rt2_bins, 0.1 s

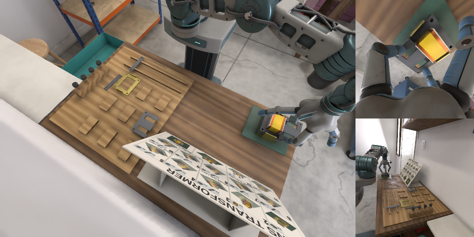R 365 575 75, 0 1 -100, -100 -4 0, 72, tips 0 -45 158, 119 0 142, 0 45 158, -115 0 144. Base. Camera 758 335 617, -37 -21 -91, -51 86 1

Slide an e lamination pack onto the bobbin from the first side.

0 128 127 128 128 128 128 165 128 128 128 128 128 128 128 128 128 128 128 128 128 128 128
